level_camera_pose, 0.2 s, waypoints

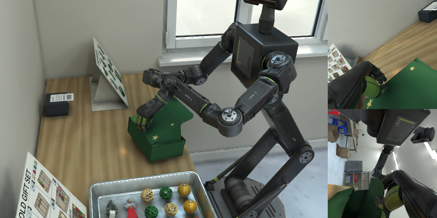R 41 813 1479, 1 30 -95, 82 -55 -17, 32, tips 15 23 124, 20 70 125, 4 70 126, -13 71 121, -28 73 110. L -64 863 1320, -8 100 -2, 92 8 38, 5, tips 15 -38 124, 21 -57 126, 4 -58 126, -12 -58 122, -28 -60 109. Base. Camera 1791, 1 51 86, 100 -2 0
R510703620501530405582445483032t500500500i500500500m500500500r500500500l500500500 L484716580492600498592508538005t500500500i500500500m500500500r500500500l500500500 B500500500

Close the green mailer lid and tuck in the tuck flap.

R510703620501530405582446483017t496505499i501496499 L484717580492600498592508538006t500501500
